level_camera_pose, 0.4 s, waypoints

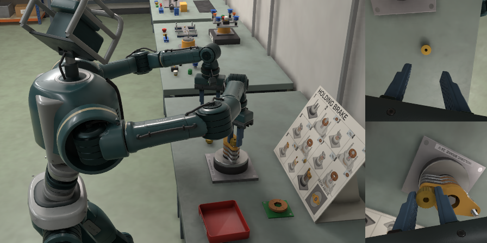R 165 743 1296, 0 100 0, -69 0 72, 28. L 93 717 1523, 0 100 1, -98 0 19, 47. Base. Camera 883, -1 46 89, 100 1 0
R541686574500600500431500572028 L523679631500600501402500519047 B500500500

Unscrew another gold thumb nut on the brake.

R541686574500600500496500600039 L523679631501600500402501518047
